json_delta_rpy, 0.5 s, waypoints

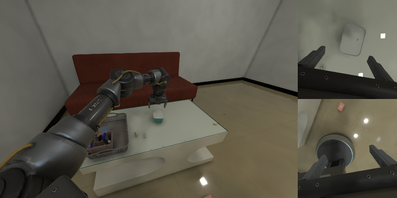R 300 -240 805, 0 0 -100, 0 -100 0, 110. L 726 297 599, 27 15 -95, 50 -87 0, 110. Camera 129 44 1039, 76 41 -50, 48 -88 0

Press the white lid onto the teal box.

{"right": {"position": {"x": 0.4, "y": -0.2, "z": -0.4}}, "left": {"position": {"x": -13.0, "y": -0.8, "z": 11.9}, "rotation": {"roll": -0.1, "pitch": 0.5, "yaw": 0.1}}}
